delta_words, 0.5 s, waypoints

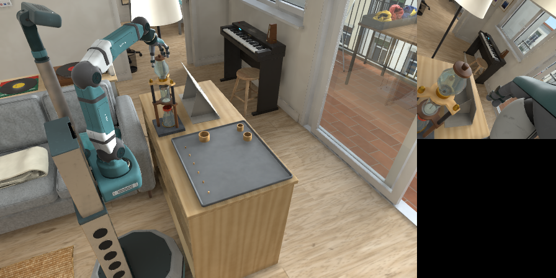R -264 570 1381, 2 100 5, 41 -5 91, 96, tips 15 -12 123, 21 106 124, 4 106 126. Base. Camera 1094, -2 62 79, 100 4 0

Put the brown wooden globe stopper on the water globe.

done
